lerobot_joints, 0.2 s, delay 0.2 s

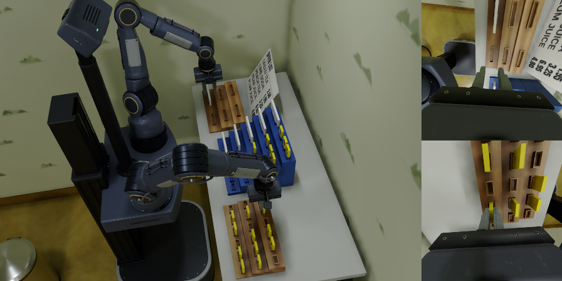R joints 17 33 14 103 -37 50 -69, 458 -264 80, 0 0 -100, -100 0 0, 7. L joints -36 5 -40 120 -20 57 -83, 344 268 183, 0 0 -100, 100 0 0, 28. Torso joints 505. Base. Camera 267 -1039 1370, 3 66 -75, 99 -13 -8
{"right_j1.pos": 16.7, "right_j2.pos": 32.7, "right_j3.pos": 13.9, "right_j4.pos": 103.1, "right_j5.pos": -37.2, "right_j6.pos": 49.7, "right_j7.pos": -69.5, "right_grip.pos": 6, "left_j1.pos": -35.9, "left_j2.pos": 5.0, "left_j3.pos": -40.1, "left_j4.pos": 119.7, "left_j5.pos": -20.2, "left_j6.pos": 56.8, "left_j7.pos": -82.9, "left_grip.pos": 26, "t1.pos": 505.3, "forward.pos": 0.0, "left.pos": 0.0, "turn_left.pos": 0.0}

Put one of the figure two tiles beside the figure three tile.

{"right_j1.pos": 13.8, "right_j2.pos": 28.8, "right_j3.pos": 16.1, "right_j4.pos": 101.4, "right_j5.pos": -34.1, "right_j6.pos": 56.2, "right_j7.pos": -69.1, "right_grip.pos": 0, "left_j1.pos": -35.9, "left_j2.pos": 5.0, "left_j3.pos": -40.1, "left_j4.pos": 119.7, "left_j5.pos": -20.2, "left_j6.pos": 56.8, "left_j7.pos": -82.9, "left_grip.pos": 26, "t1.pos": 505.3, "forward.pos": 0.0, "left.pos": 0.0, "turn_left.pos": 0.0}
